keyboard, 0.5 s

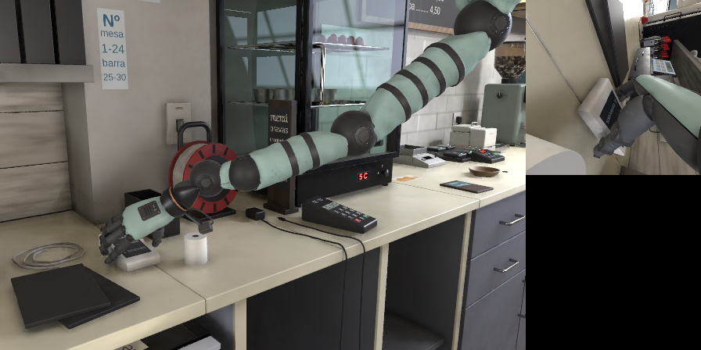R -281 361 918, -43 74 52, -76 0 -65, 96, tips 15 -8 124, 26 103 125, 5 103 125, -16 100 122, -38 96 106. Base. Camera 386, 0 21 98, 100 -1 0

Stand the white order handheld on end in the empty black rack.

> d8 f1 s12 i6 j5 x4 thumb 0 1 0 index 0 -4 1 middle 0 -2 0
